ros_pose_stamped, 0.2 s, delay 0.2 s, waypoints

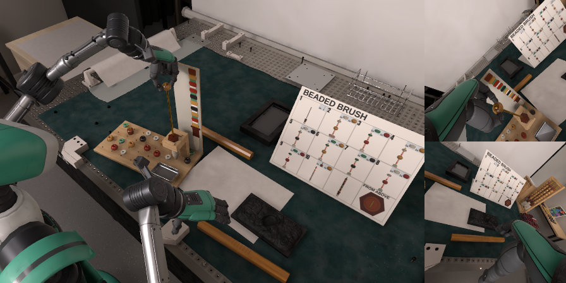R 382 -311 1033, 0 0 -100, 92 -38 0, 96, tips 15 -12 123, 21 106 124, 4 106 125, -13 107 122, -28 104 102. L 593 9 1161, 0 0 -100, -99 13 0, 12, tips 15 -28 124, 15 -65 125, 7 -45 63, -10 -43 56, -22 -42 51. Base. Camera 116 -598 1706, 52 47 -72, 66 -75 -1
right_pose: {position: {x: 0.3818, y: -0.3113, z: 1.0329}, orientation: {x: 0.831, y: 0.556, z: -0.001, w: 0.002}}
right_gripper: {position: 0.0960}
right_thumb: {thumb_x: 0.0149, thumb_y: -0.0120, thumb_z: 0.1231}
right_index: {index_x: 0.0211, index_y: 0.1056, index_z: 0.1242}
right_middle: {middle_x: 0.0039, middle_y: 0.1062, middle_z: 0.1253}
right_ring: {ring_x: -0.0125, ring_y: 0.1067, ring_z: 0.1216}
right_little: {little_x: -0.0282, little_y: 0.1044, little_z: 0.1022}
left_pose: {position: {x: 0.5927, y: 0.0091, z: 1.1613}, orientation: {x: 0.661, y: -0.750, z: -0.002, w: 0.000}}
left_gripper: {position: 0.0123}
left_thumb: {thumb_x: 0.0153, thumb_y: -0.0278, thumb_z: 0.1239}
left_index: {index_x: 0.0154, index_y: -0.0651, index_z: 0.1253}
left_middle: {middle_x: 0.0067, middle_y: -0.0450, middle_z: 0.0630}
left_ring: {ring_x: -0.0105, ring_y: -0.0433, ring_z: 0.0556}
left_little: {little_x: -0.0221, little_y: -0.0419, little_z: 0.0509}
base: {forward: 0.0000, left: 0.0000, turn_left: 0.000}

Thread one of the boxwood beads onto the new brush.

right_pose: {position: {x: 0.3818, y: -0.3115, z: 1.0326}, orientation: {x: 0.830, y: 0.557, z: 0.000, w: 0.001}}
left_pose: {position: {x: 0.5925, y: 0.0093, z: 1.1620}, orientation: {x: 0.661, y: -0.750, z: -0.002, w: 0.000}}
left_gripper: {position: 0.0138}
left_thumb: {thumb_x: 0.0153, thumb_y: -0.0275, thumb_z: 0.1240}
left_index: {index_x: 0.0154, index_y: -0.0671, index_z: 0.1253}
left_middle: {middle_x: 0.0066, middle_y: -0.0451, middle_z: 0.0631}
left_ring: {ring_x: -0.0102, ring_y: -0.0429, ring_z: 0.0558}
left_little: {little_x: -0.0215, little_y: -0.0414, little_z: 0.0513}
base: {forward: 0.0000, left: 0.0001, turn_left: 0.000}
